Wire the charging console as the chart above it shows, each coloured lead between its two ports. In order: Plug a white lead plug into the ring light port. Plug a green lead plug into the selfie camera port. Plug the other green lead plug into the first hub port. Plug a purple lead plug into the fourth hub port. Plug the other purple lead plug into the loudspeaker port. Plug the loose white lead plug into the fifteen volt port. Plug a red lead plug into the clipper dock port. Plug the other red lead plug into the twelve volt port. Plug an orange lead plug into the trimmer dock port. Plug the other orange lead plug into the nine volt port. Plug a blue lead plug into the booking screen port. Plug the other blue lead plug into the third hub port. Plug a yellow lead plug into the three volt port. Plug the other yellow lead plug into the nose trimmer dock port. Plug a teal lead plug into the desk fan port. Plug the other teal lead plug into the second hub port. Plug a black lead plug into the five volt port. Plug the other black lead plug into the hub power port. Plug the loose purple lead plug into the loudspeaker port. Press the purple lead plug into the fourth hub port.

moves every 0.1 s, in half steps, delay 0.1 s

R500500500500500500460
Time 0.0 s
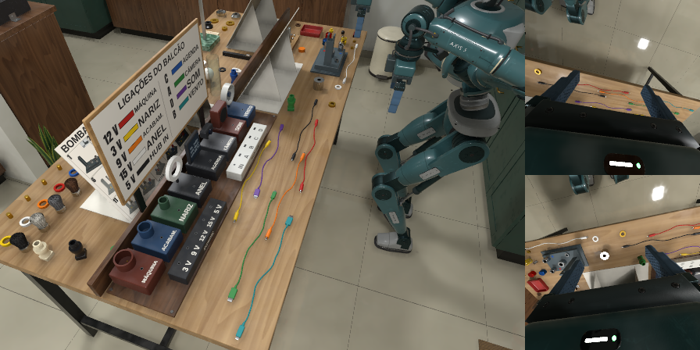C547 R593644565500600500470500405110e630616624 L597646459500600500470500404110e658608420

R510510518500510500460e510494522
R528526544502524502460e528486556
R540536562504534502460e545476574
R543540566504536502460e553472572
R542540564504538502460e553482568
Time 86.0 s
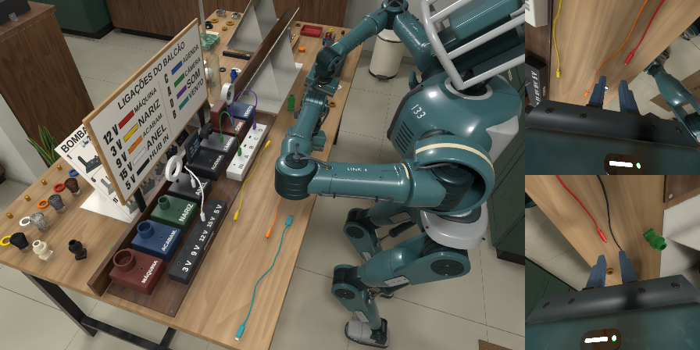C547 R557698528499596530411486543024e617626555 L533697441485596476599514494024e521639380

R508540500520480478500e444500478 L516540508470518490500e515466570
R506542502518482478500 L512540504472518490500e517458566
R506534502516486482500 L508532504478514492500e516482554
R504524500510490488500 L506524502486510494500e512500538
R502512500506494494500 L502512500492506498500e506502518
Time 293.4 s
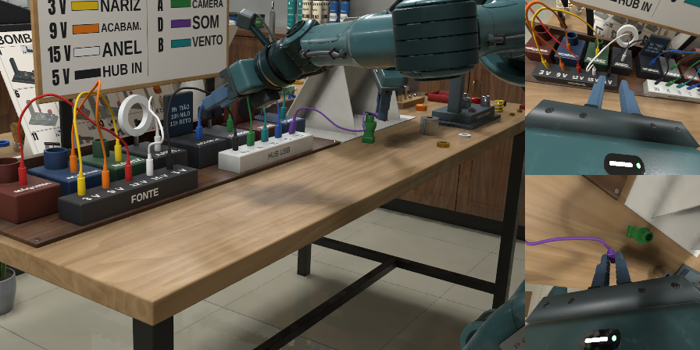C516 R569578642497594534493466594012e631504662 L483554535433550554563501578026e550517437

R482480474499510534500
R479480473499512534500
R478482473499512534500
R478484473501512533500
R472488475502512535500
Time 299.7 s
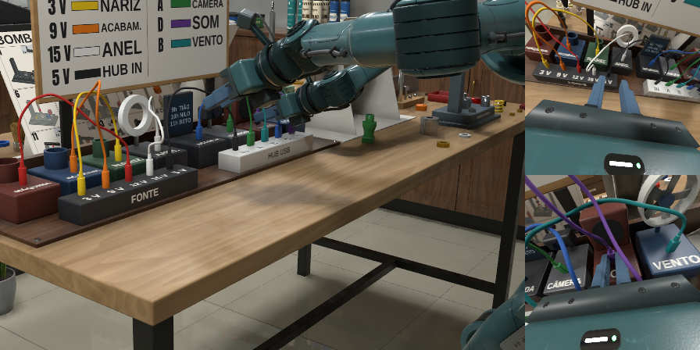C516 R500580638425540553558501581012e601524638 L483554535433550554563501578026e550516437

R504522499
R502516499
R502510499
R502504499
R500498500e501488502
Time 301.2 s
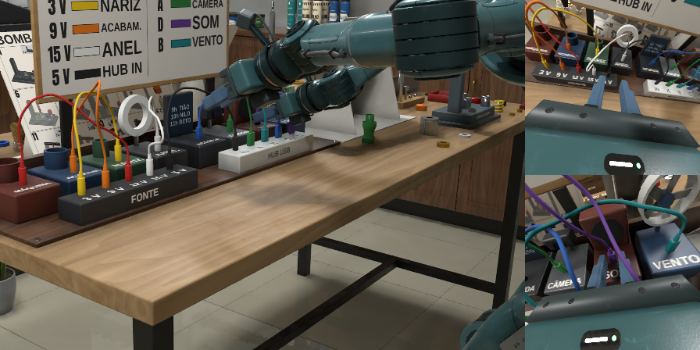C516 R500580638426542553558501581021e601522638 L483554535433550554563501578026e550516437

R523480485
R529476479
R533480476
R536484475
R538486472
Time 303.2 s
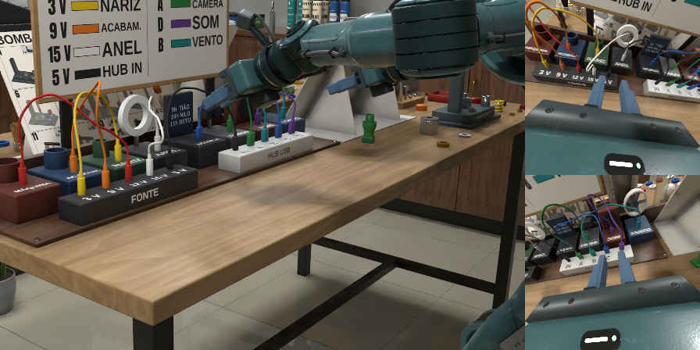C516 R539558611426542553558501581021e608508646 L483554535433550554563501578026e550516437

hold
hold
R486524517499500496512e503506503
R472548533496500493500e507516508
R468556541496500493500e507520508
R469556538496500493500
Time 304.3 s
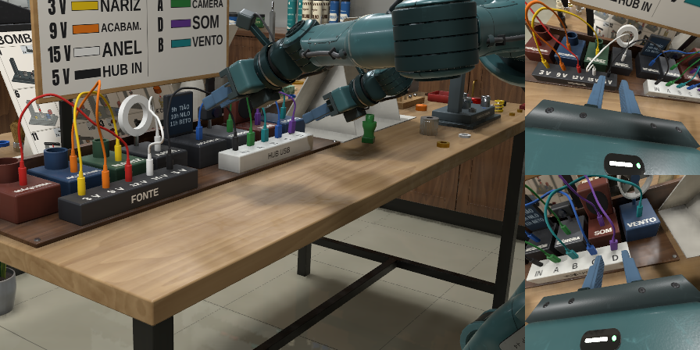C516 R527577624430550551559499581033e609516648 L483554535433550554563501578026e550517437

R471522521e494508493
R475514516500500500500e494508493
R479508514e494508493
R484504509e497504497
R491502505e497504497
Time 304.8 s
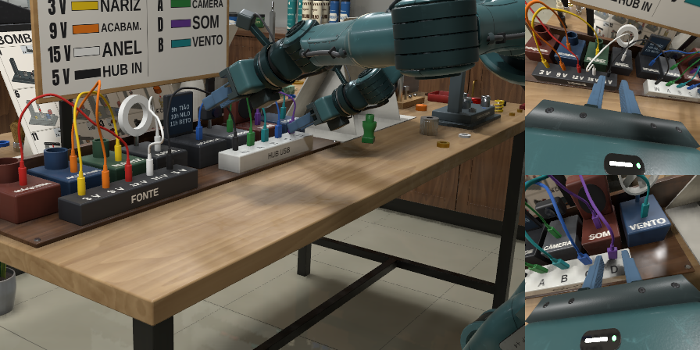C516 R520583630431551550558499581033e608519647 L483554535433550554563501578026e550516437

R496502501e500500500
hold
R500500500
hold
hold
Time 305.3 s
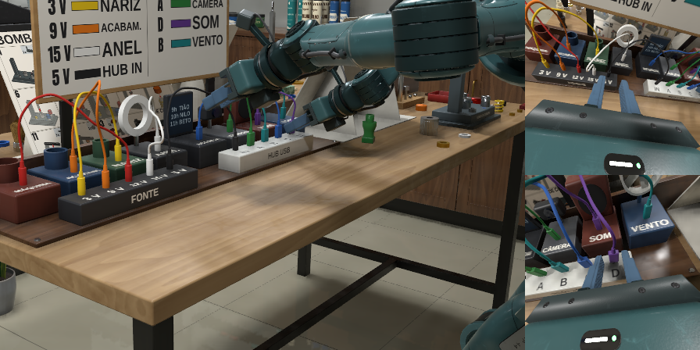C516 R518583631430551550558500581033e607519646 L483554535433550554563501578026e550517437

R500500500500500500467
hold
hold
hold
hold
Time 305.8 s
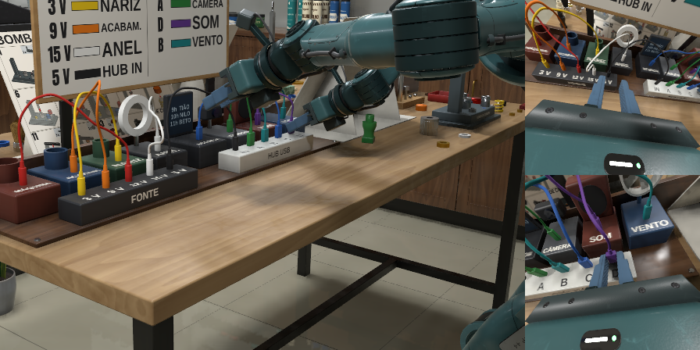C516 R518583631430551550558500581016e607519646 L483554535433550554563501578026e550517437

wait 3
R500504500
R502508499
R502514499
R502520499
R502524499
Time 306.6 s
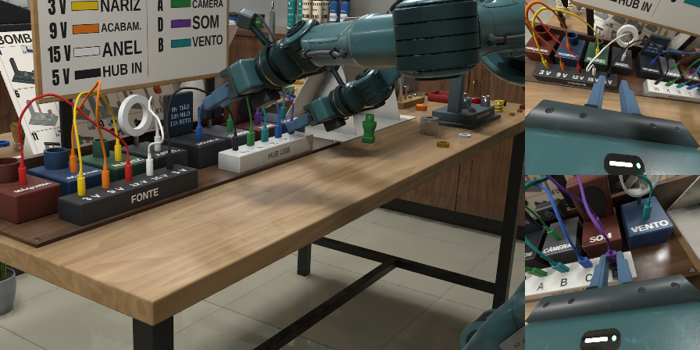C516 R519584631430550551558500581016e607520646 L483554535433550554563501578026e550517437

R502524499
R502526499
hold
R502518499
R500510500
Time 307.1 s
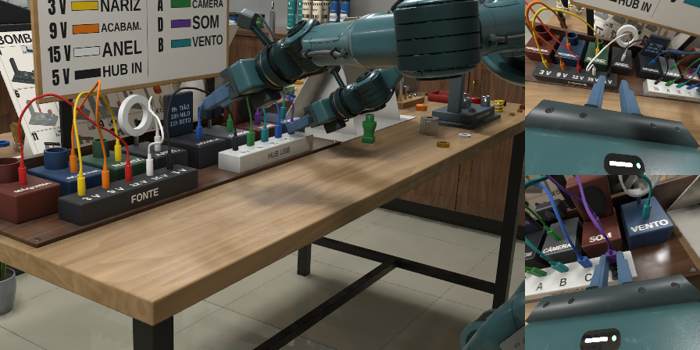C516 R519584631429549551558500581016e607521646 L484554535433550554563501578026e550517437

R500504500
R500498500
R500496500
hold
hold
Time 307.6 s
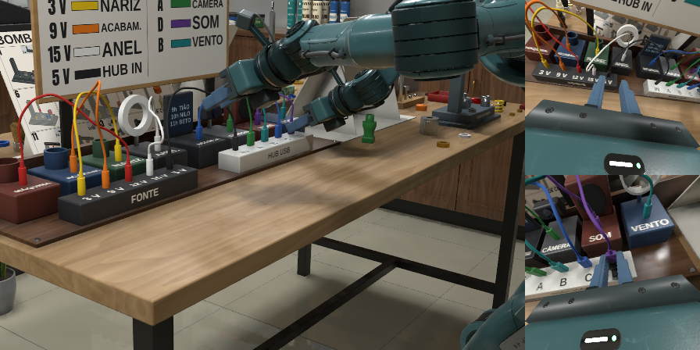C516 R518584631430552550558500581016e608520646 L483554535433550554563501578026e550517437

R500496500500500500515
hold
hold
hold
R509492495
R522474483
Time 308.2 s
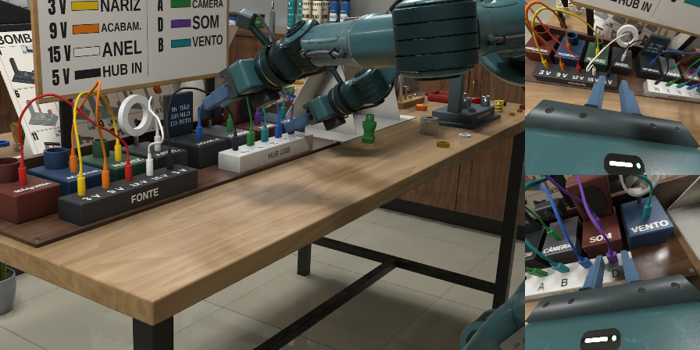C516 R518583631430552550558500581031e608519647 L483554535433550554563501578026e550517437

R534460473e507470508
R540454467e506466505
R543452460e506468505
R547450453e502470499
R546448451e499470496
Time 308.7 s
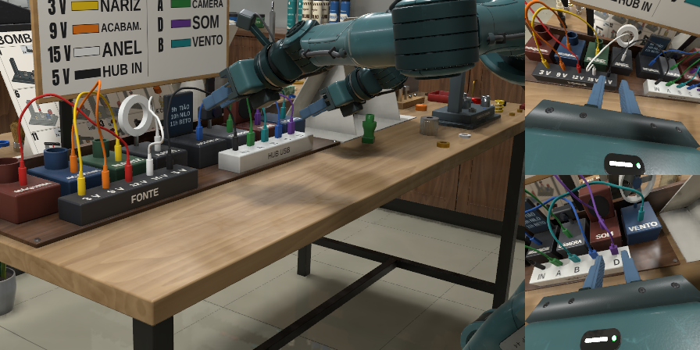C516 R527573623430552550558500581031e610512648 L483554535433550554563501578026e550516437

R545452454e499474496
R535460463e495476491
R524476474e496484493
R512486484e496492495
R507494494
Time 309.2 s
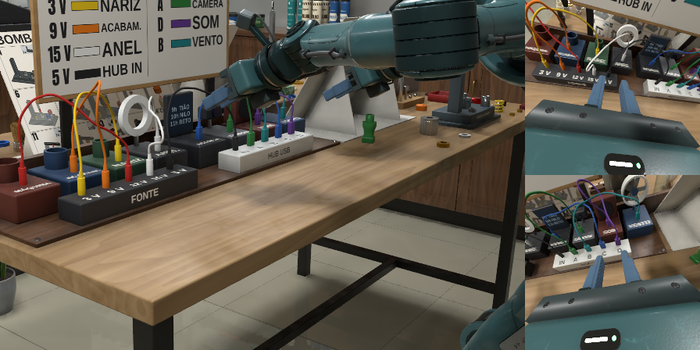C516 R538562613430552550558500581031e609506647 L483554535433550554563501578026e550517437

R503498497
hold
hold
hold
hold
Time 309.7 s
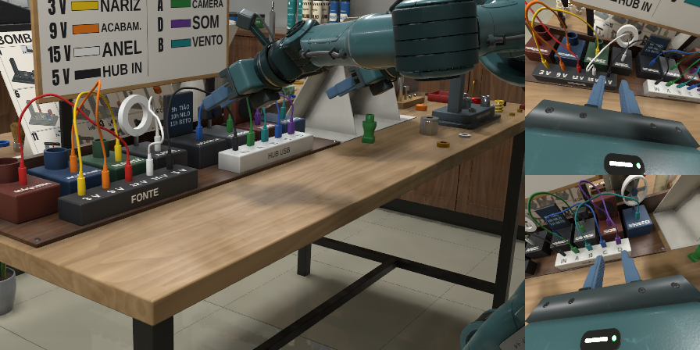C516 R539561612430552550558500581031e609505647 L483554535433550554563501578026e550517437

hold
hold
hold
hold
hold
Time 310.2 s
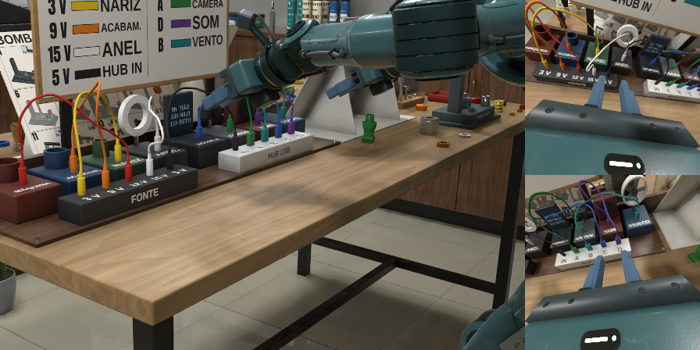C516 R539561612430552550558500581031e609505647 L483554535433550554563501578026e550517437

done
